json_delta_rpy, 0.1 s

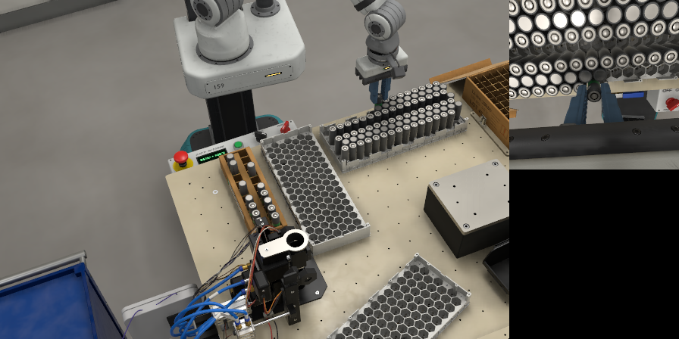R 438 323 91, 0 0 -100, 14 -99 0, 17. Camera 1484 -107 1144, -65 6 -76, 21 97 -9

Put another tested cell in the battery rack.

{"arm": {"position": {"x": 0.1, "y": 0.0, "z": -2.2}, "grip": 0.10}}
